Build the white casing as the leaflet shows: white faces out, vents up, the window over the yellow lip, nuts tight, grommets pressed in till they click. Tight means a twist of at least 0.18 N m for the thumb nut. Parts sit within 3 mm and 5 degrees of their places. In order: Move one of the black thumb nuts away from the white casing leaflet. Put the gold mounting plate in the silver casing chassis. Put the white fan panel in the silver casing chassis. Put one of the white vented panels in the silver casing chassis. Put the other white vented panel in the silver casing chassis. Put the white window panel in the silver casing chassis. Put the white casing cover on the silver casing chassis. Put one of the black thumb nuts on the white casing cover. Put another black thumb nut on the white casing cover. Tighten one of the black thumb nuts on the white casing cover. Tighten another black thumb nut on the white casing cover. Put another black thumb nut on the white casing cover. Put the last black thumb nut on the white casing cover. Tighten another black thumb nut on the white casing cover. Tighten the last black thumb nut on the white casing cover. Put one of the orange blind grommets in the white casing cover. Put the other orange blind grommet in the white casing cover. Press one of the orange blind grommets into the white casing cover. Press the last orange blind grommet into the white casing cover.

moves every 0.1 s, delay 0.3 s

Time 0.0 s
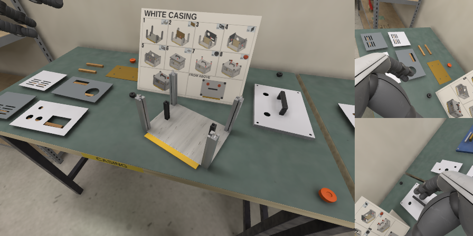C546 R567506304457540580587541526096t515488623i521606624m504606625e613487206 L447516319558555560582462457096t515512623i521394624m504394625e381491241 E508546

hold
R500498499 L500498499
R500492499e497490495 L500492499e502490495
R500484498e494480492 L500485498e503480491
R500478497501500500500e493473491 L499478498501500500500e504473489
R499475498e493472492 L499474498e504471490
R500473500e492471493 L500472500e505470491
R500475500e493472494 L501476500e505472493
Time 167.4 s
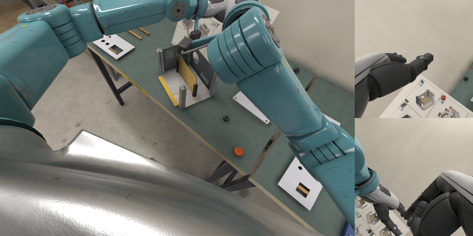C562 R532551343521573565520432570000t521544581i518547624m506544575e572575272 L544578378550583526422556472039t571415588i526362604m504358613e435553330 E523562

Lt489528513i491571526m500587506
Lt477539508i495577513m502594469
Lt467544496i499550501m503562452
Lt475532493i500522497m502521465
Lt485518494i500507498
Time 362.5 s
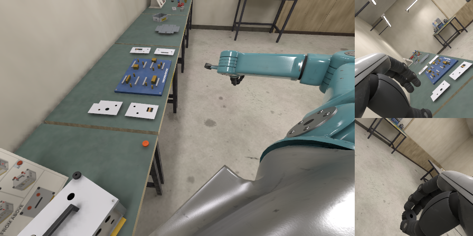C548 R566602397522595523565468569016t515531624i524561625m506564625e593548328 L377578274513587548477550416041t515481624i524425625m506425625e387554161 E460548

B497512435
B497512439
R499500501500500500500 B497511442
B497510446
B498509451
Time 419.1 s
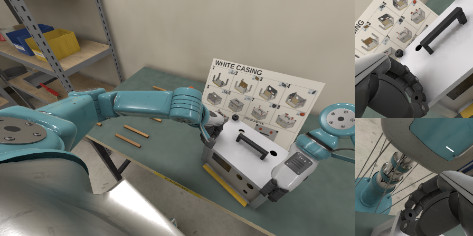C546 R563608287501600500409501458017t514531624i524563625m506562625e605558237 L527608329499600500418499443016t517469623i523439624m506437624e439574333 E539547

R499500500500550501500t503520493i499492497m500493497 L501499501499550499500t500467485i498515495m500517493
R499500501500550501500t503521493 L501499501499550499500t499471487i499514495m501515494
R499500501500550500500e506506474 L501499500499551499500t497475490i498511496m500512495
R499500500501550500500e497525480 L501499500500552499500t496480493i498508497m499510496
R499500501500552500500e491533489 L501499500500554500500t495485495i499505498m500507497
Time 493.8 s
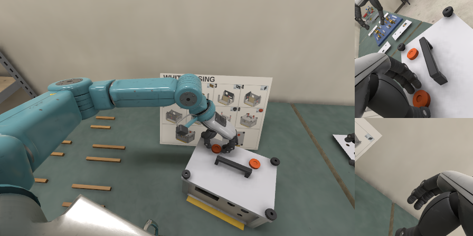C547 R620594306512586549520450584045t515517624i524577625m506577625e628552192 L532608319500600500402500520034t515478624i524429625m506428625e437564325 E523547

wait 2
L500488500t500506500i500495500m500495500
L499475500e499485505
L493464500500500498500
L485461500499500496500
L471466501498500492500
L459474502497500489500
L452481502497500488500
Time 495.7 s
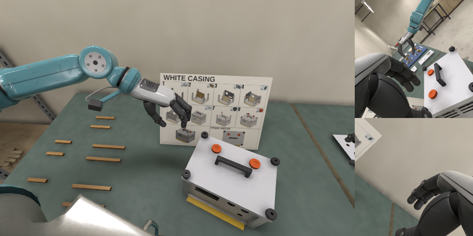C547 R620594306512586549520450584045t515517624i524577625m506577625e629552192 L497580320534594494408534519046t515484624i524423626m506423625e392552307 E523547

hold
hold
hold
hold
hold
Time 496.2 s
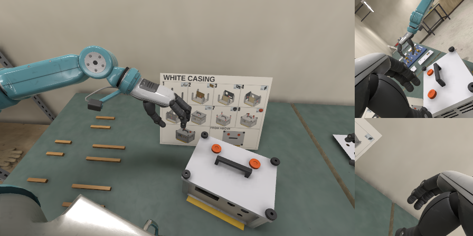C547 R620594306512586549520450584045t515517624i524577625m506577625e628552192 L497580320533594493408534519046t515484624i524423626m506423625e392552307 E523547

hold
hold
hold
hold
hold
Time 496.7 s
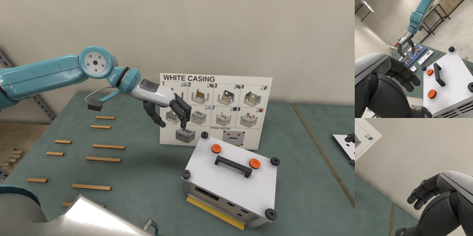C547 R620594306512586549520450584045t515517624i524577625m506577625e628552192 L497580320533594493408534519046t515484624i524423626m506423625e392552307 E523547

done
